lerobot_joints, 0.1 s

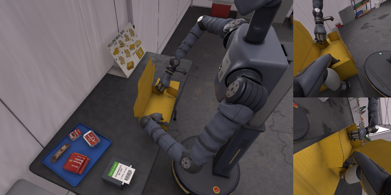R joints 59 60 -109 102 101 -8 -88, 436 -208 802, 48 4 -88, -10 100 0, 0, tips 12 41 122, 17 52 124, 4 53 125, -13 54 122, -29 53 110. L joints 23 31 -50 87 80 -67 -61, 379 76 778, -20 -8 -98, 3 100 -8, 20, tips 17 -11 126, 21 -46 117, 5 -46 116, -10 -46 113, -28 -66 109. Torso joints 778. Base. Camera 272 733 1759, 19 -65 -73, -97 -25 -3
{"right_j1.pos": 59.3, "right_j2.pos": 60.2, "right_j3.pos": -108.6, "right_j4.pos": 102.1, "right_j5.pos": 100.8, "right_j6.pos": -8.2, "right_j7.pos": -88.4, "right_grip.pos": 0, "right_thumb_x.pos": 11.5, "right_thumb_y.pos": 40.7, "right_thumb_z.pos": 122.3, "right_index_x.pos": 16.7, "right_index_y.pos": 52.3, "right_index_z.pos": 124.4, "right_middle_x.pos": 4.1, "right_middle_y.pos": 53.2, "right_middle_z.pos": 124.7, "right_ring_x.pos": -13.0, "right_ring_y.pos": 53.8, "right_ring_z.pos": 122.4, "right_little_x.pos": -28.9, "right_little_y.pos": 53.5, "right_little_z.pos": 109.6, "left_j1.pos": 23.4, "left_j2.pos": 30.8, "left_j3.pos": -50.2, "left_j4.pos": 87.1, "left_j5.pos": 80.3, "left_j6.pos": -67.0, "left_j7.pos": -60.5, "left_grip.pos": 21, "left_thumb_x.pos": 17.3, "left_thumb_y.pos": -11.2, "left_thumb_z.pos": 125.6, "left_index_x.pos": 20.9, "left_index_y.pos": -46.1, "left_index_z.pos": 117.3, "left_middle_x.pos": 4.5, "left_middle_y.pos": -46.0, "left_middle_z.pos": 115.9, "left_ring_x.pos": -10.2, "left_ring_y.pos": -46.1, "left_ring_z.pos": 112.6, "left_little_x.pos": -27.7, "left_little_y.pos": -65.5, "left_little_z.pos": 109.1, "t1.pos": 777.9, "forward.pos": 0.0, "left.pos": 0.0, "turn_left.pos": 0.0}

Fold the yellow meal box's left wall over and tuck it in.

{"right_j1.pos": 57.9, "right_j2.pos": 59.1, "right_j3.pos": -107.7, "right_j4.pos": 99.9, "right_j5.pos": 102.6, "right_j6.pos": -9.1, "right_j7.pos": -89.4, "right_grip.pos": 0, "right_thumb_x.pos": 18.6, "right_thumb_y.pos": 67.4, "right_thumb_z.pos": 109.3, "right_index_x.pos": 19.6, "right_index_y.pos": 36.7, "right_index_z.pos": 117.2, "right_middle_x.pos": 4.6, "right_middle_y.pos": 45.5, "right_middle_z.pos": 121.1, "right_ring_x.pos": -11.7, "right_ring_y.pos": 47.6, "right_ring_z.pos": 119.4, "right_little_x.pos": -27.3, "right_little_y.pos": 49.7, "right_little_z.pos": 108.3, "left_j1.pos": 23.1, "left_j2.pos": 30.5, "left_j3.pos": -49.9, "left_j4.pos": 83.3, "left_j5.pos": 82.0, "left_j6.pos": -67.8, "left_j7.pos": -63.6, "left_grip.pos": 34, "left_thumb_x.pos": 0.7, "left_thumb_y.pos": 11.6, "left_thumb_z.pos": 120.6, "left_index_x.pos": 20.1, "left_index_y.pos": -38.8, "left_index_z.pos": 113.0, "left_middle_x.pos": 5.8, "left_middle_y.pos": -36.6, "left_middle_z.pos": 108.4, "left_ring_x.pos": -9.9, "left_ring_y.pos": -38.4, "left_ring_z.pos": 106.8, "left_little_x.pos": -27.4, "left_little_y.pos": -65.3, "left_little_z.pos": 109.1, "t1.pos": 776.1, "forward.pos": 0.0, "left.pos": 0.0, "turn_left.pos": 0.0}
